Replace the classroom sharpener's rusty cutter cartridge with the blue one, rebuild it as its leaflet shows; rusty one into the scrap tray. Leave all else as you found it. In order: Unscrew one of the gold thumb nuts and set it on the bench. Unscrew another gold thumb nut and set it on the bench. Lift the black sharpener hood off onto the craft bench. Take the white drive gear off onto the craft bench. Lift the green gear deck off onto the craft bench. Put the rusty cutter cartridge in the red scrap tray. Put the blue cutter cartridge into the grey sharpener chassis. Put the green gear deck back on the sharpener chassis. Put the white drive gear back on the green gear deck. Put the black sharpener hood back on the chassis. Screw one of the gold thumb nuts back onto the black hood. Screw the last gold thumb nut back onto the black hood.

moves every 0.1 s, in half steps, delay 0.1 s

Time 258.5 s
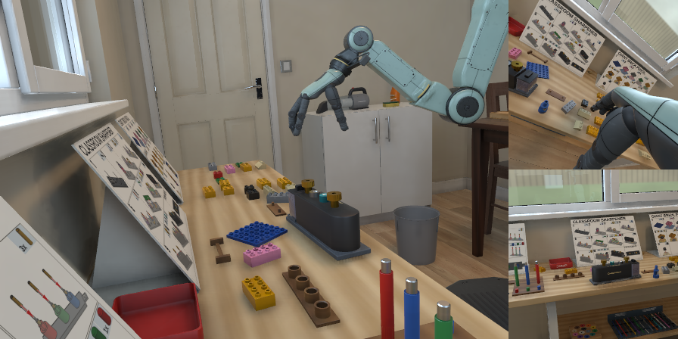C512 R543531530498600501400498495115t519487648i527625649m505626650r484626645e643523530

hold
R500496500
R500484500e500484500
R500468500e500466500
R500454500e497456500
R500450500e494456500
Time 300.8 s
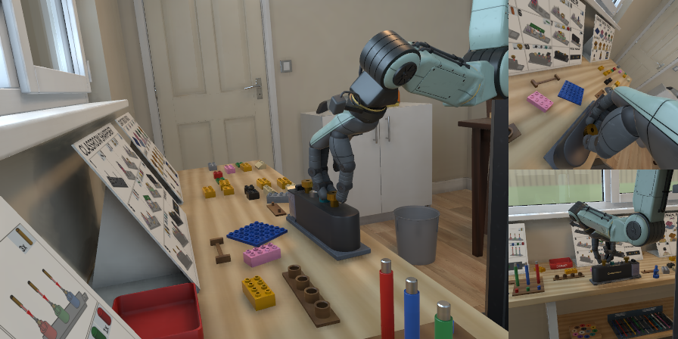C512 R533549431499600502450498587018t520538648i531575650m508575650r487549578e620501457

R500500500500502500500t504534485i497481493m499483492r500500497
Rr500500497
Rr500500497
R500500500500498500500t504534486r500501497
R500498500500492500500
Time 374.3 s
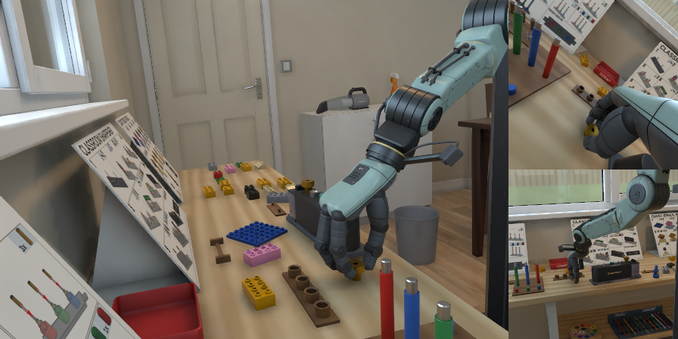C512 R534570396497600500405498469021t519536648i531577650m507577650r487552568e623476459

Rt500489500i499510500m501510500r500499506
Rt501492500i500507500m501507500r500499506
Rt501497500i500502500m501502500r500499506
Rr500498505
Ri500499500r500498504
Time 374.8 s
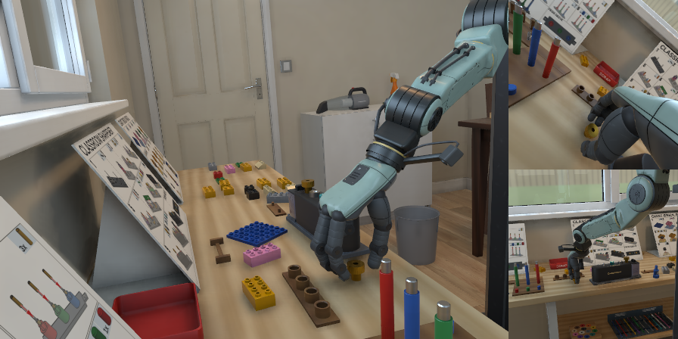C512 R534570396498600500405498469041t519526648i530586650m508587649r487550575e623476459

Rr500499503
hold
hold
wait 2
R500492500
R500480500
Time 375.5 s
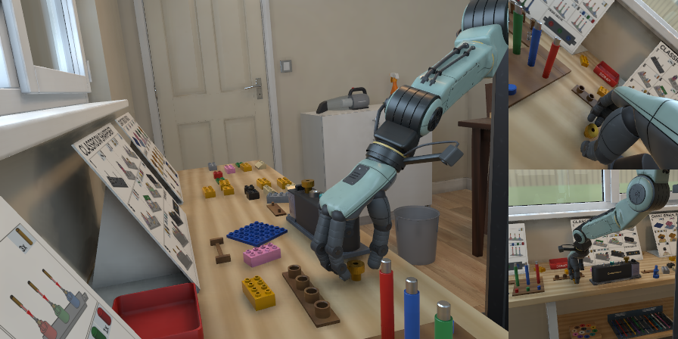C512 R534570396498600500405498469040t520526648i530585650m508586649r487549580e623476459

R500470500
R503462500
R503460500
R500460500
R499468499
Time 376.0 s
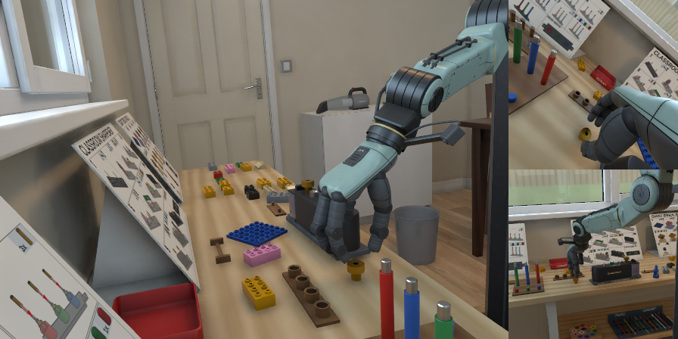C512 R534561396497600500405497470040t520526648i530585650m508586649r487549580e626476461

R500478500
R500488500
hold
hold
hold
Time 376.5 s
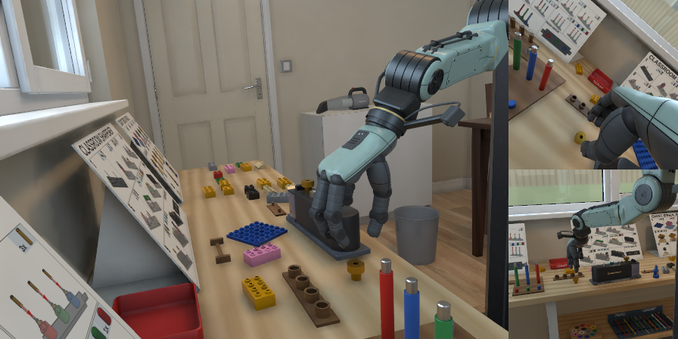C512 R534556396497600500405498470040t520526648i530585650m508586649r487549580e627476462

R498486507500508500500
R497468514500516500500t500507499i500497499m500497499r500500499
R497448520500524500500t500501500i500499500m500499500r500499500
R495438524500532500500t500505500i500498500m500498500r500500499
R494448528500536500500t501513497i500494499m500494498r500501497
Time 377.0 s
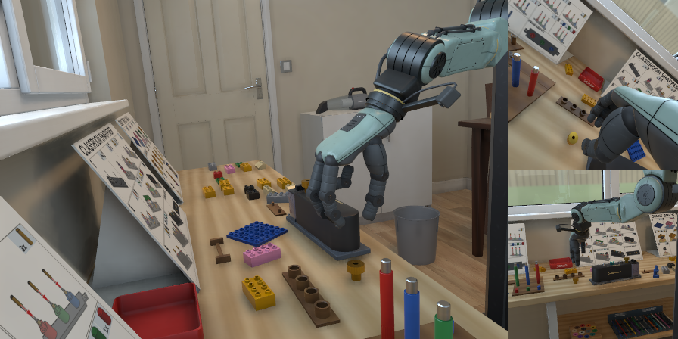C512 R534547399497600500401497483036t520529648i530584649m508584649r487548579e628476463

R494466531500536500500t500501500i500499500m500499500r500501500
R495484532501536499500t499494501i500502501m500502501r500500502
R495494532503536500500t499491502i500504501
R492500532503536500500
R494502531501536499500
